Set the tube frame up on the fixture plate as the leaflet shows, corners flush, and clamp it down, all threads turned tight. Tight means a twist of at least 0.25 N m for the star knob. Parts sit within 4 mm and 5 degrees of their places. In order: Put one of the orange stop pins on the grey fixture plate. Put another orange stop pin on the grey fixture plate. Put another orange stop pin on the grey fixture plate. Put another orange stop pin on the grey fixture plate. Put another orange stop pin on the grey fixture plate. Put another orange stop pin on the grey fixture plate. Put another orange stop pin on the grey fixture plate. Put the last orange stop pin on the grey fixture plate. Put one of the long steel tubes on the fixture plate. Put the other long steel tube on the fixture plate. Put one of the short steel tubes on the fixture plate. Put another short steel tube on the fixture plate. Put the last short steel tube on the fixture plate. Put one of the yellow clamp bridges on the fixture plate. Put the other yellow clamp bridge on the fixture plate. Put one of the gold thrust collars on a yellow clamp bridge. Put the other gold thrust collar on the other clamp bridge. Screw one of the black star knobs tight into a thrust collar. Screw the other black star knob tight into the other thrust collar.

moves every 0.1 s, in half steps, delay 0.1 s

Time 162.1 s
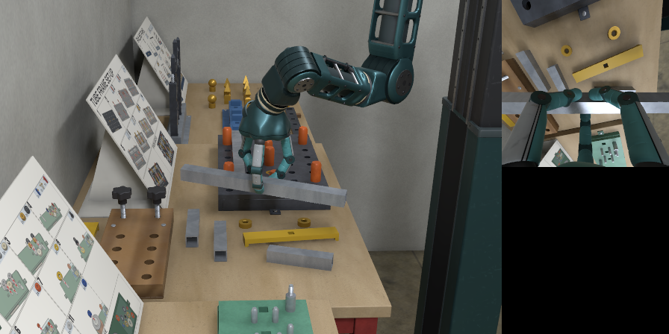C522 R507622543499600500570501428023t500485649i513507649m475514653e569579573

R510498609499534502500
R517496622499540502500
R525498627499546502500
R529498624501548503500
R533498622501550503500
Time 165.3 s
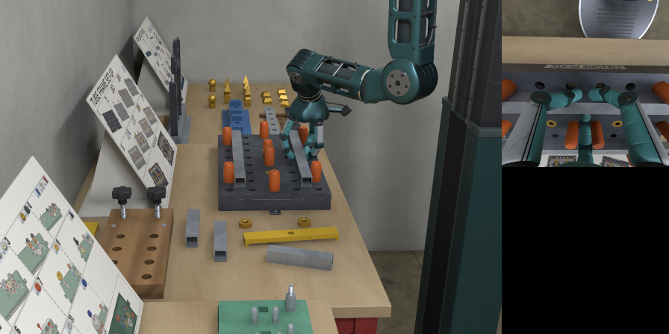C522 R534642630492600498456495410023t500485649i513507648m475514653e580578571

R503498499t500482503i517510504m496502499
R503490499t500487502i514508503
R501468498t500496500i505503501m497502500
R495448493500496500500m499500500
R477438471501478498500
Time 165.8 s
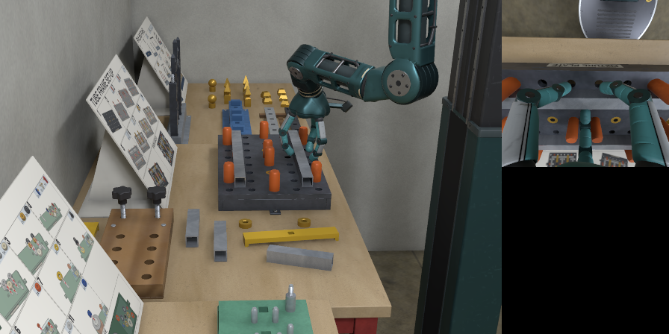C522 R534638630492600498456495410051t500466652i530517653m471517652e580578571

R458440444503458499500t500501500
R447458427503444499500
R445476423503438499500
R450490433503444499500
R458496444503454499500
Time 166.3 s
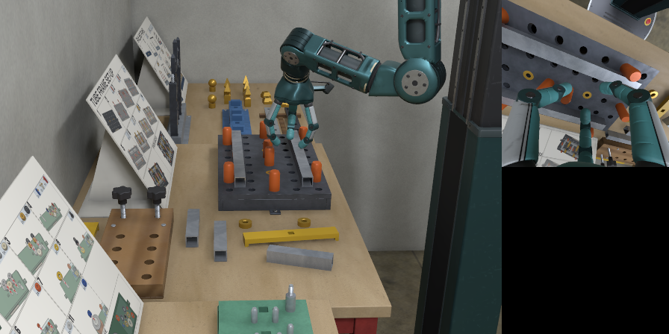C522 R523626614494600499497499400050t500467652i529517653m471517652e585578571

R462500449502460501500
R461500446502458501500
R455502433502448501500
R448500421503440499500
R448500409503436499500
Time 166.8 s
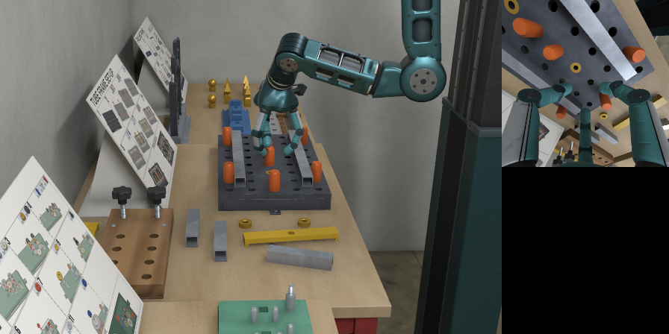C522 R512626599495600500538501408050t500467652i529517653m471517652e587578575

R449502403501434498500
R449502398501434498500
R451500395501434498500
R456500390501434498500
R459502385501434498500
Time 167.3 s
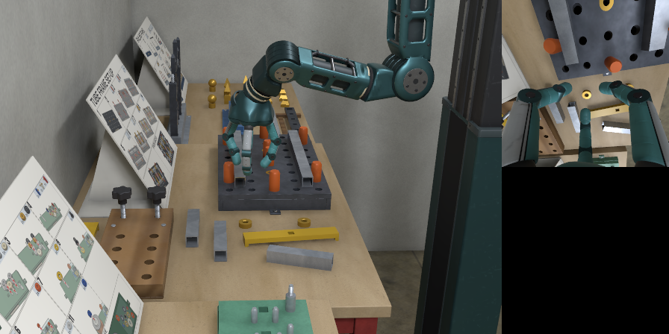C522 R499626573498600500583502444050t500467652i529517653m471517652e580579578

R461508382499436497500
R461516382499438497500
R465536391499446497500
R470556407498456499500
R482564442498472499500
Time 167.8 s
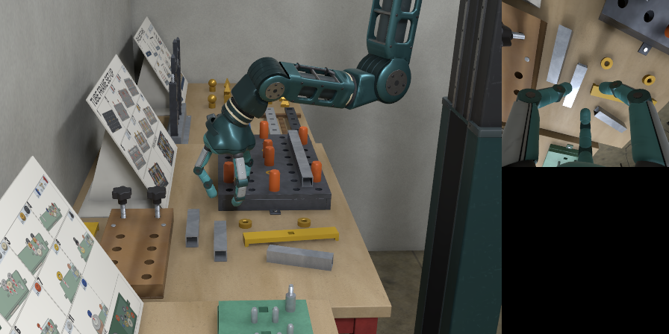C522 R490632544500600501600500495050t500467652i529517653m471517652e567579574

R491558472498486499500
R498536492i499500500
R500514500
hold
hold
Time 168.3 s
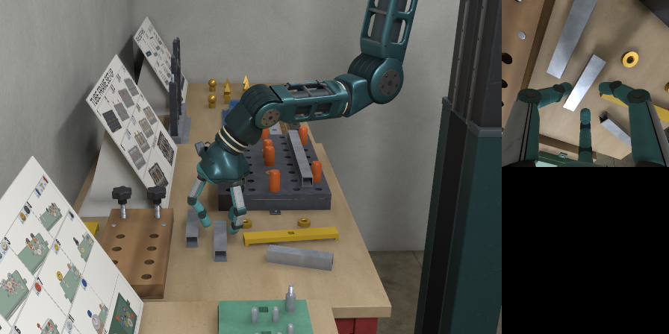C522 R488641538500600501600500504050t500467652i529516653m471517652e563578571

R500518500499500502500i499499500
R500536500499498502500m501499500
R502544501
R500538500
R500524500
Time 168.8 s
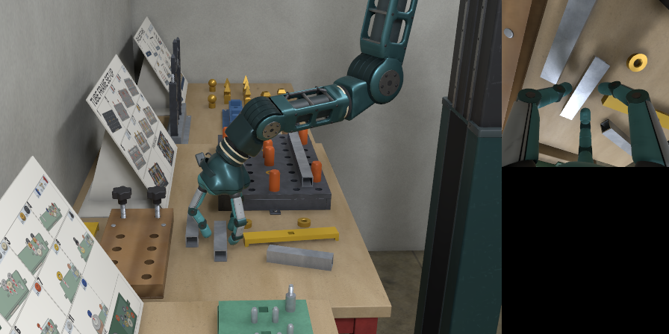C522 R488648538500600500600500505048t500467652i528516653m472516652e563578571

Ri501500500
hold
hold
Rt500505500i495497500m505497500
R499498502t500511500i490494500m509495500
Rt500512500i489494500m510494500
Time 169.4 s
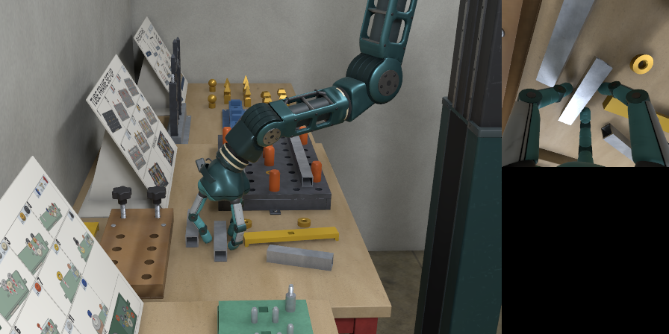C522 R488650538499600500600501505043t500470652i526515653m474515652e562578571

R500502500i493496500m507496500
Rt500502498i496498497m503498498
Rt500506496i492496495m507496495
Rt500509495i490494494m510494494
R498494499i492495496m508495496
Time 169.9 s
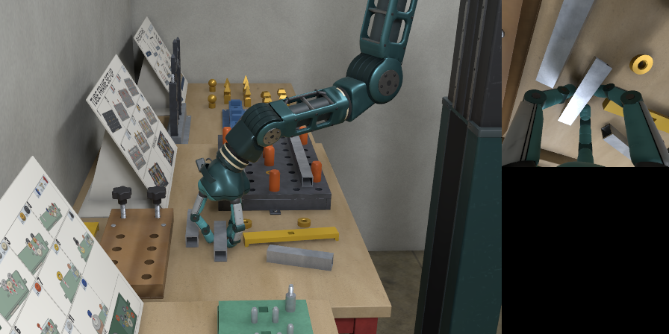C522 R488650538499600500600501505031t500474652i519511652m481511651e562578571

R500468500t500511496i492495497m508495497
R501438503500502500500t500510496i491495496m509495496
R506408510500508500500
R512390523500518500500
R523402545500534500500
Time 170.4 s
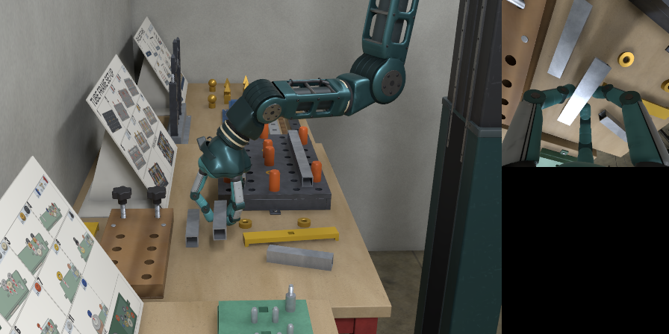C522 R488639539499600500600501503028t500473652i517510651m483510650e564578572

R530426561503546499500i493496497m506496497
R529460558503544499500
R524482548503540499500
R526498551503544499500
R530500561502552501500
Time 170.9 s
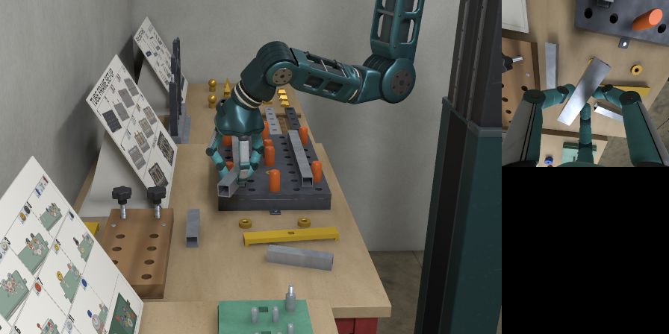C522 R496623553499600501594501466027t500473652i517510651m483510650e570579575

R536500571503560502500
R538498576503564502500
R539500577503568502500
R539500574503568502500
R534500570503566502500
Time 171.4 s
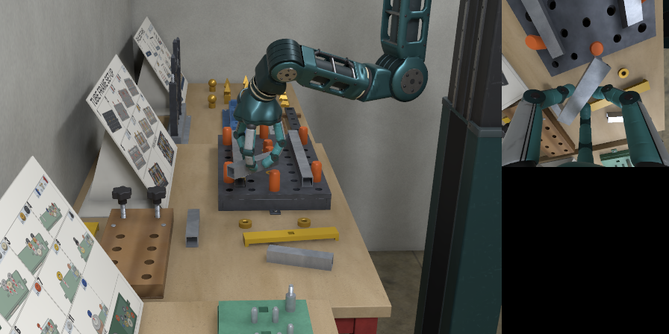C522 R505623571499600503561503421027t500473652i517510651m483510650e577579578

R533500564503562502500
R529500555502554501500
R523502545502546501500
R519510536502538501500
R514520528502530501500
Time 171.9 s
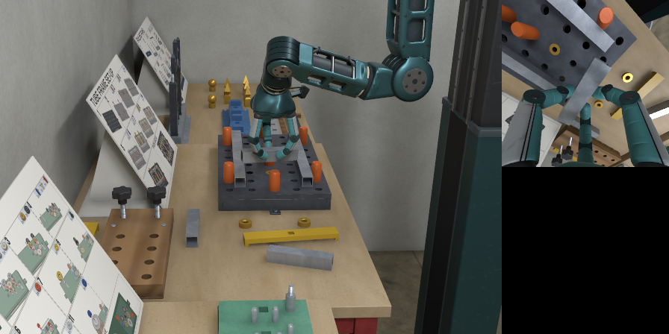C522 R512624586499600505516505401027t500473652i517510651m483510650e580579578

R509516517502518501500
hold
hold
hold
R502520505
R502542513
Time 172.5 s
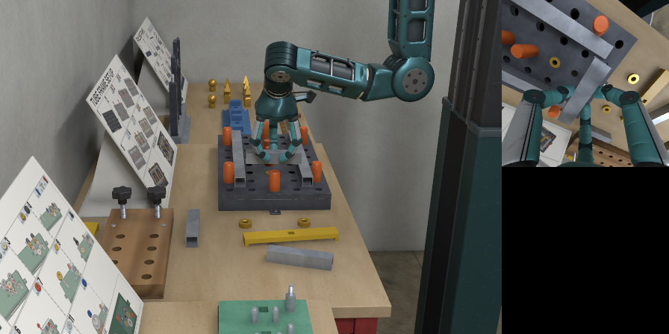C522 R514626589499600506505506400027t500473652i517510651m483510650e580579578

R503552511
R501548503502500501500
R502542497
R501534494
R500518496
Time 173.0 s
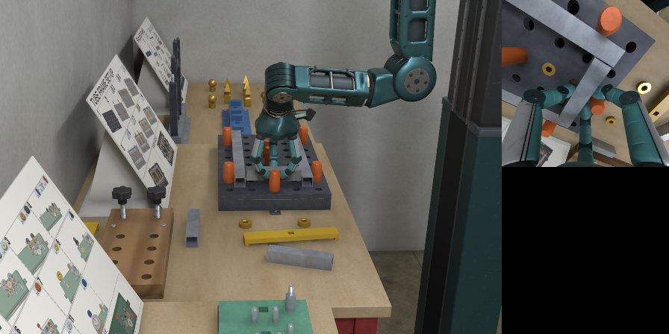C522 R514638591499600506505506400027t500473652i517510651m483510650e581578578

hold
hold
Rt500511496
R501498498t500508498i497498499m503498499
R501498494t500501499i505503501m495503501
R502498492t500497500i510506502m490506502
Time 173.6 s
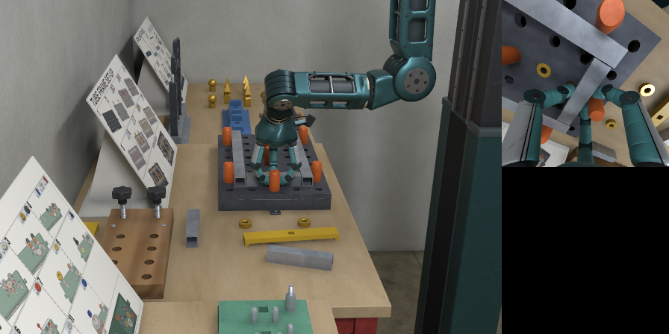C522 R514640590499600506505506400028t500472653i517510651m483510651e581578578

R501498494t500496500i511506502m490506502
R500500496m492505501
R499498497i503502500m497502500
R499492502
R499470502500498500500
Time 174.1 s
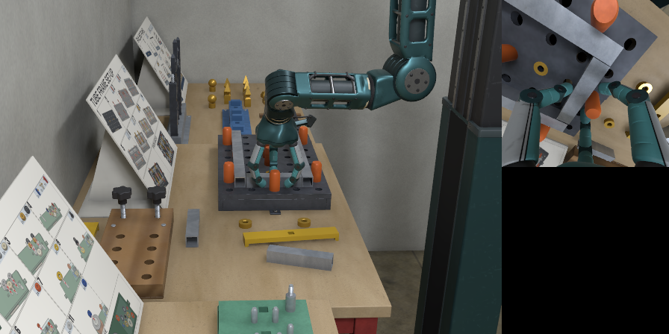C522 R515640589499600506505506400047t500468653i527516653m472516652e581578578

R502448497500494500500
R504436472499478497500
R509440448499460497500
R510456430497444496500
R512476422497438496500
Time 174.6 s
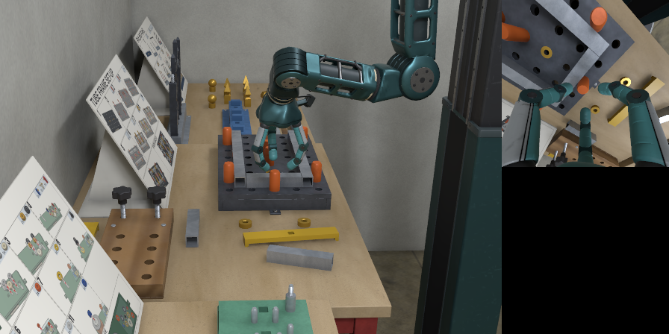C522 R516627582499600506525506403047t500468653i527516652m473516652e583578580

R511492419497436496500
R512498422497436496500
R512500422497434496500
R511500419497434496500
R512502417497434496500
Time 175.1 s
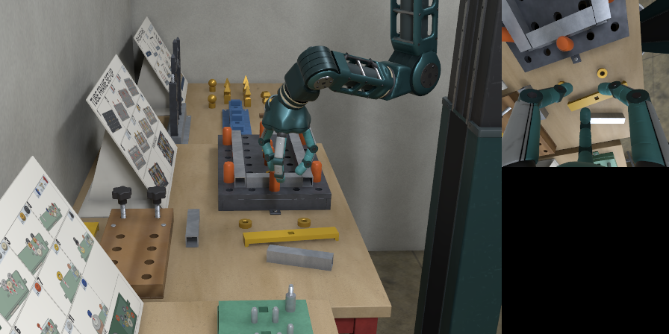C522 R518625563499600505570504429047t500468653i527516652m473516652e585578585

R510500416497436498500
R511500415497436498500
R513502411495434497500
R513506407495434497500
R512514406497436498500
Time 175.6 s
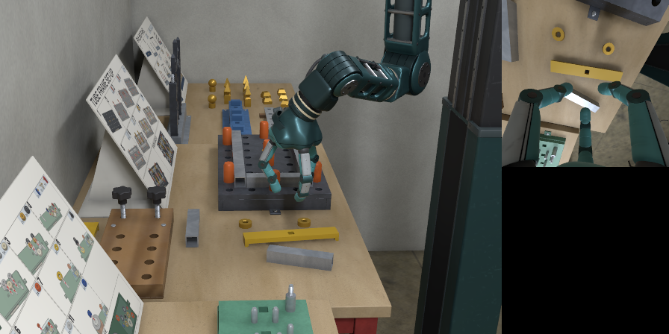C522 R522625538500600502599501486047t500468653i527516652m473516652e581578586

R512540413497444498500
R511564424497452498500
R509572452496470500500
R503562479497486501500
R501538498
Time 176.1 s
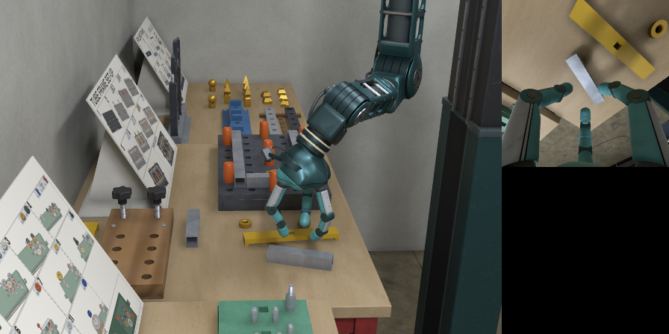C522 R525638520500600501596500527047t500468653i527516652m473516652e576579581

R500514500
hold
hold
R497520501
R495538502500502500500
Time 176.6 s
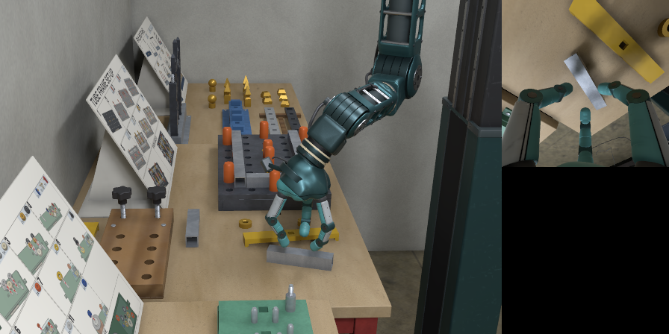C522 R525641520500600500596500528047t500468653i527516652m473516652e576579581

R496546503
R497540501
R500524500
hold
hold
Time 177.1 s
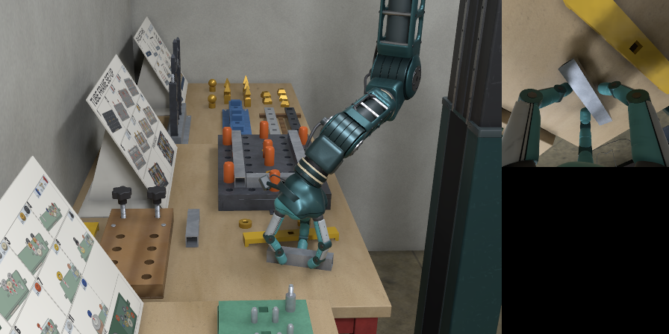C522 R524650520500600500596500527047t500468653i527516652m473516652e575579580

R500500500
Rt500503499i498499500m502499500
Rt500509499i493496500m506496500
R498498499t500512500i490494500m510494500
Rt500511500i490494500m510494500
R500500500t500499500i498499499m500500499
Rt500501497i494496496m503498497
